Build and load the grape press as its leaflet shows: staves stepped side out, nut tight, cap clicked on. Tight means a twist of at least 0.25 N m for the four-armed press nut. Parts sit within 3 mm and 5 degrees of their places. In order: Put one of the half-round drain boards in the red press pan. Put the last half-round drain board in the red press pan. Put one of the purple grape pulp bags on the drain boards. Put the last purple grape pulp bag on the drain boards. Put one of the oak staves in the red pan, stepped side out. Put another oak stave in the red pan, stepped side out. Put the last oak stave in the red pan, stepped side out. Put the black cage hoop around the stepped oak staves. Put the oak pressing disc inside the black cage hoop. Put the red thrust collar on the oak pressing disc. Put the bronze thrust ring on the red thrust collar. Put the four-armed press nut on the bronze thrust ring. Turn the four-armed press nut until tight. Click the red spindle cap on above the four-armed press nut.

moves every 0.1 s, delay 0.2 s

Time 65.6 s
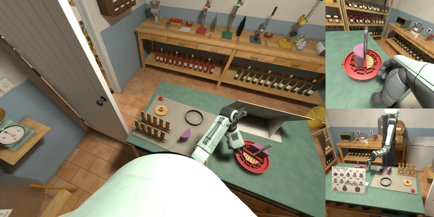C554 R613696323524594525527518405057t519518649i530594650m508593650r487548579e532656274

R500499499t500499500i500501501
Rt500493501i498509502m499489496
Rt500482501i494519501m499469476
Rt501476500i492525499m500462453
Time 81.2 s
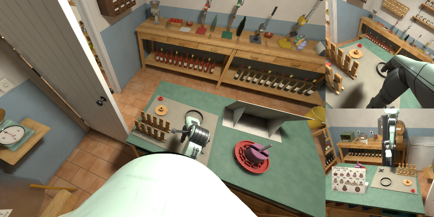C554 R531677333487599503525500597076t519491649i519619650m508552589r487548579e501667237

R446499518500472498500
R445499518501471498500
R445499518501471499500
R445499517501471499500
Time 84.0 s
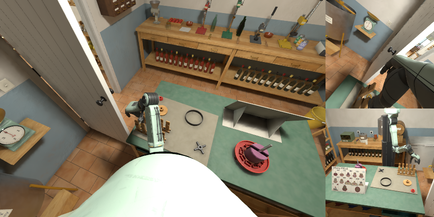C554 R456680357500600500409500542057t520504649i519609651m508552589r487548579e497661273

Rt500509500i500490500
Rt500510500i500489500
Rt500509500i500489500
Rt500509500i500490500
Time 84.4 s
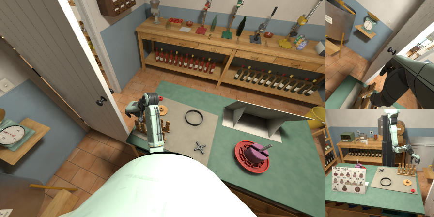C554 R456680357500600500409500542040t520517649i519599650m508552589r487548579e497661273

Rt500498500i500499500
Rt500504499i500494499m500500499r500500499
Rt500499500i500497500m500501500r500500501
Rt500504500i500495500
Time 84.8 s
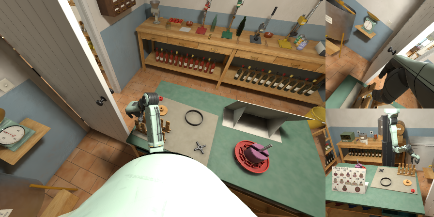C554 R456680357500600500409500542025t519526649i520588650m508552589r487548579e497661273

Rt500501500i500499500m500500501r500500501
Rt500509498i501491498m500500498r500500498
Rt499500500i500498500m500500501r500500499
Rt500501500i500499500m500500501
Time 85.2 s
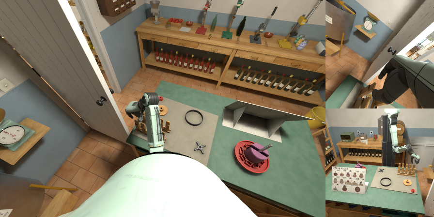C554 R456680357500600500409500542022t520528649i520584650m508553589r487548580e497661273

Rt501506499i501494499m500500499r500500499
Rt500499500i500499500m499500500r500500501
Rt500498501i499503501m500500501
Ri499505501m500500501
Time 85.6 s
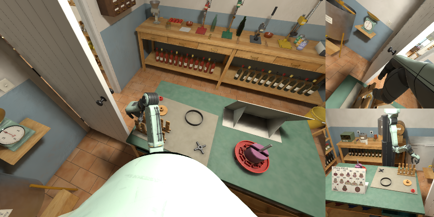C554 R456680357500600500409500542016t520532648i520580649m508552589r487548579e497661273

hold
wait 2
R500501500
R500505500501499500500
R500510500
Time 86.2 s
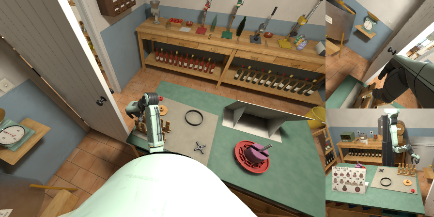C554 R456680357500600500409500542019t519530649i520582650m508552589r487548580e497661273

R500514500
R501515500
R500513500
R500510500
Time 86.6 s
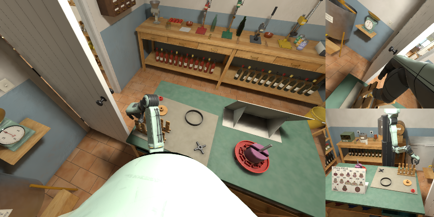C554 R456684357500600500409500541019t519530649i520582650m508552589r487548580e497662271

R500506500
hold
R500500499
hold
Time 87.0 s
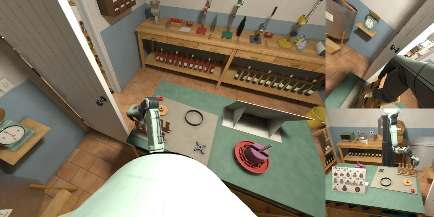C554 R456688357500600500409500541019t519530649i520582650m508552589r487548580e497662270

Rt500503500i500498500
Rt500507500i500495500
hold
Rt500505500i501495500
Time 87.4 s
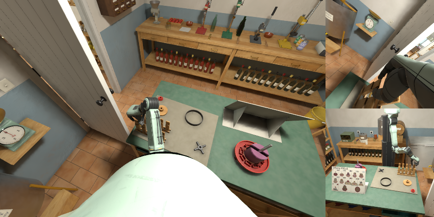C554 R456688357500600501409500541018t519530649i520582650m508552589r487548580e497662269

Rt500502499i500497499
Rt501506498i501493498m500500498r500500498
Rt501511497i502488497m500500496r500500496
Rt501513497i502488497
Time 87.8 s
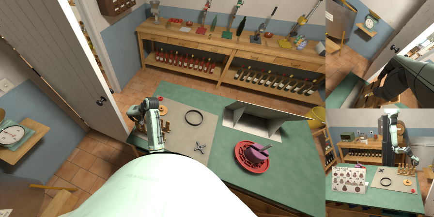C554 R456688357500600501409500541012t519535649i520579650m508552589r487548580e497662269

Rm500500496r500500496
Rt501513497m500500496r500500497
Rm500500496r500500497
Rm500500496r500501497
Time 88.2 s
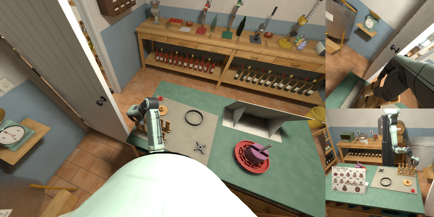C554 R456688357500600501409500541011t519535649i521577650m508553585r487548575e497662269

hold
R500498500m500500496r500501497
R500491500
R500484500t502513497m500501497r500501497
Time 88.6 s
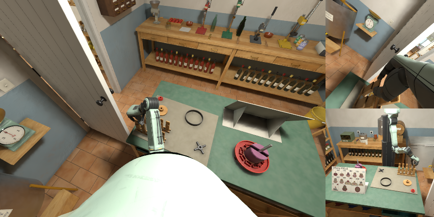C554 R456688357500600500409500541011t519535649i521577650m508553580r487549571e497662269

R500481500
R500482500
R500489501r500501499
hold
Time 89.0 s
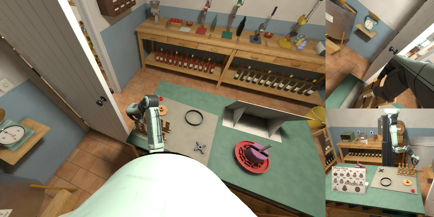C554 R456683357500600501409500541011t520536649i521577650m508554576r487550568e497662271

R500500500
hold
R500499500
R501494503500504499500
R502488507500508499500
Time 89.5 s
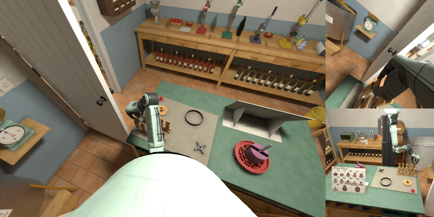C554 R456680357500600501409500541011t520536649i521577650m508554576r487551567e497661273

R503480511501514499500
R506474513502519498500
R510474511501520497500
R513477507500520497500
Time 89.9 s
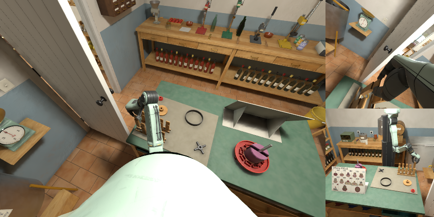C554 R457675360501600501415500552011t520536649i521577650m508554576r487551567e496661274

R519481503500520498500
R526483499500521498500
R538486492499523498500
R549489485499525499500
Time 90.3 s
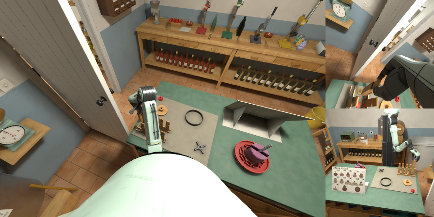C554 R463664363505600501435503576011t520536649i521577650m508554576r487551567e495660277

R556494479499524499500
R559498476498523499500
R559501475498522499500
R559503474498520500500
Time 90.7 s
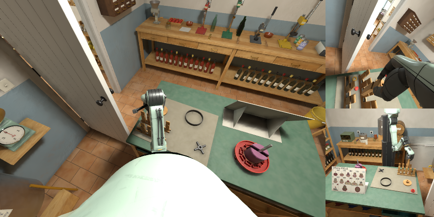C554 R483660357505600498467504594011t520536649i521577650m508554576r487551567e499662271

R559504474498519500500
R560505475498519500500
R561506476498519500500
R561507477498519500500
